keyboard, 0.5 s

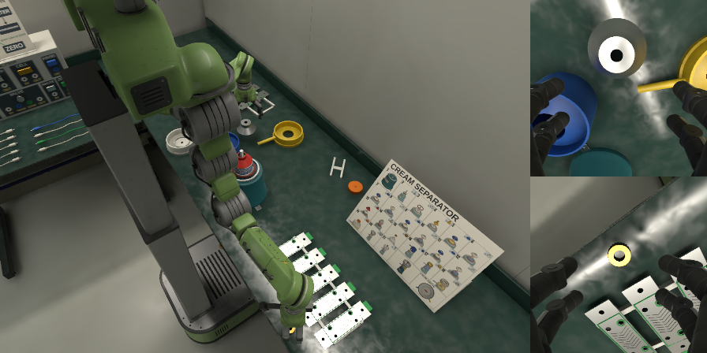R 54 1053 316, 0 100 0, 1 0 100, 74, tips 19 -45 146, 18 45 146, -18 45 146, -18 -45 147. L -104 984 1173, -1 100 -1, 99 1 14, 100, tips 18 58 147, 18 -58 147, -18 -58 146, -18 58 146. Base. Camera 1919, -2 77 64, 100 2 0

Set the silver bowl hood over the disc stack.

L> a6 f52 w27 e3
